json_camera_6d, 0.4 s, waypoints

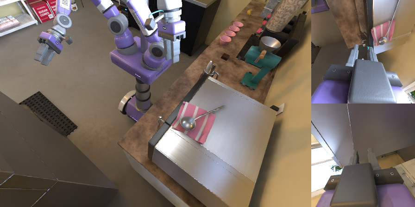R -539 -204 660, -30 93 -21, -5 21 98, 30. L 62 -175 530, 12 76 64, 52 50 -69, 30. Camera 825, 6 -54 -84
{"right": {"position": [-0.539, -0.204, 0.660], "rotation": [-0.953, -0.304, 0.016, -0.051, 0.209, 0.977], "gripper": 0.030}, "left": {"position": [0.062, -0.175, 0.530], "rotation": [0.846, -0.414, 0.337, 0.521, 0.504, -0.689], "gripper": 0.030}}

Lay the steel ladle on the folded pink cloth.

{"done": true}
